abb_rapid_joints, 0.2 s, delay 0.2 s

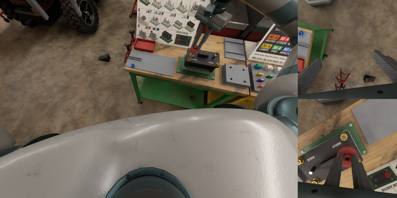R joints 78 61 -67 118 90 -103 116, 521 -348 157, 0 0 -100, 87 49 0, 21. L joints 107 39 -90 85 -77 102 -133, 657 267 294, 0 0 -100, 0 100 0, 128. Torso joints 685. Head -10 69. Camera 111 -11 558, 35 -6 -93, -17 -98 0
T_ROB_R: MoveAbsJ [78.4,60.7,-67.5,117.5,90.1,-103.4,116.4], vmax, fine, tool0;
T_ROB_R: g_MoveTo 20.8;
T_ROB_L: MoveAbsJ [107.4,39.4,-90.2,85.3,-77.4,101.8,-132.8], vmax, fine, tool0;
T_ROB_L: g_MoveTo 128.0;
Set_torso [685.1];
Set_head [-10.1,68.8];

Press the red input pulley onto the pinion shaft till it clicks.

T_ROB_R: MoveAbsJ [77.9,60.6,-67.7,117.9,89.7,-102.9,116.8], vmax, fine, tool0;
T_ROB_R: g_MoveTo 0.4;
